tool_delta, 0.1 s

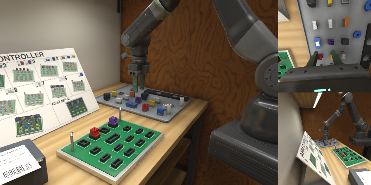R 9 282 901, 2 100 -1, 52 0 85, 46. Base. Camera 375, 1 32 95, 100 -4 0

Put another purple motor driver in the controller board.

R516529521499502500500 B500500500
